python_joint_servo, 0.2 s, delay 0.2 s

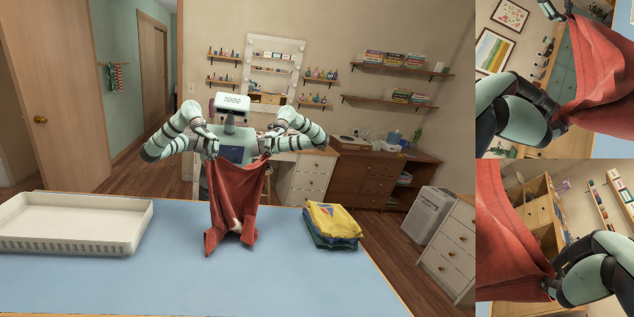R joints 95 49 -22 100 104 -110 40, 569 -99 1189, 43 0 -90, 57 77 28, 0, tips 14 39 101, 18 49 104, 3 46 103. L joints 113 82 -49 119 117 -85 49, 481 148 1188, 37 0 -93, -68 68 -27, 0, tips 12 -39 102, 17 -47 105, 4 -45 104. Torso joints 161. Base. Camera 1281 -91 1514, -91 12 -41, 8 99 11
right.servo_j([1.665, 0.852, -0.386, 1.749, 1.808, -1.917, 0.693])
right.gripper.move(0.000)
right.move_thumb(0.014, 0.039, 0.101)
right.move_index(0.018, 0.049, 0.104)
right.move_middle(0.003, 0.046, 0.103)
left.servo_j([1.965, 1.436, -0.858, 2.070, 2.045, -1.489, 0.853])
left.gripper.move(0.000)
left.move_thumb(0.012, -0.039, 0.102)
left.move_index(0.017, -0.047, 0.105)
left.move_middle(0.004, -0.045, 0.104)
torso.move(0.161)
base.move(0.000, 0.000, 0.000)

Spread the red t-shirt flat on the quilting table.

right.servo_j([1.783, 0.901, -0.419, 1.795, 1.845, -1.965, 0.863])
right.move_thumb(0.015, 0.051, 0.096)
right.move_index(0.017, 0.038, 0.100)
right.move_middle(0.003, 0.043, 0.102)
left.servo_j([2.013, 1.460, -0.821, 1.994, 2.075, -1.529, 0.790])
left.move_thumb(0.015, -0.053, 0.095)
left.move_index(0.017, -0.034, 0.099)
left.move_middle(0.004, -0.042, 0.102)
